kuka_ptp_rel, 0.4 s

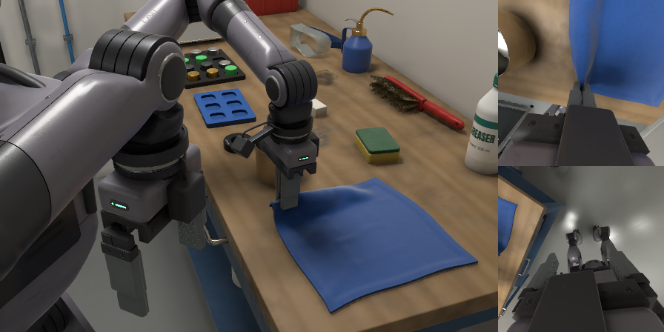R joints 114 3 -80 89 -66 101 -90, 339 34 1088, 0 0 -100, 0 -100 0, 94. L joints -7 111 1 124 105 -75 83, 321 398 931, -2 2 -100, 76 -64 -3, 7. Torso joints 330. Camera 604 -294 1464, -38 75 -53, 90 45 -2

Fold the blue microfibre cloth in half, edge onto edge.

R: PTP_REL {A1 0.00, A2 -0.04, A3 -0.01, A4 -0.05, A5 -0.01, A6 0.01, A7 -0.01}
L: PTP_REL {A1 -18.50, A2 19.15, A3 19.19, A4 -12.58, A5 14.75, A6 -4.67, A7 -0.41}
L: GRIP(5.4)
